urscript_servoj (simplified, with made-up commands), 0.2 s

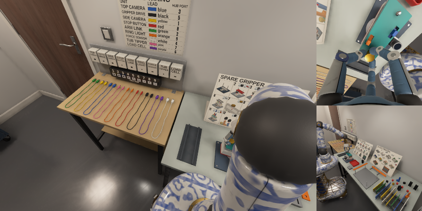R joints -64 14 -81 125 18 54 153, 387 -55 925, 0 0 -100, -100 -1 0, 18, tips 0 -16 145, 16 0 144, -11 16 145. Torso joints 455. Base. Camera 15 177 1477, 63 22 -75, 33 -94 0
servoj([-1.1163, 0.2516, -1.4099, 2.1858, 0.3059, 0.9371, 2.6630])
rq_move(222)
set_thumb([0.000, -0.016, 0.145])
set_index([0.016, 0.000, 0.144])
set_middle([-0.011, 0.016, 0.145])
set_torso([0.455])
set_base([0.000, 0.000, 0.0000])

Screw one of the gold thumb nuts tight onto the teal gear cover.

servoj([-1.1285, 0.2490, -1.4200, 2.1843, 0.2990, 0.9424, 2.6720])
rq_move(249)
set_thumb([0.001, -0.001, 0.138])
set_index([-0.007, 0.003, 0.134])
set_middle([0.001, -0.009, 0.133])
set_base([0.000, 0.000, 0.0003])
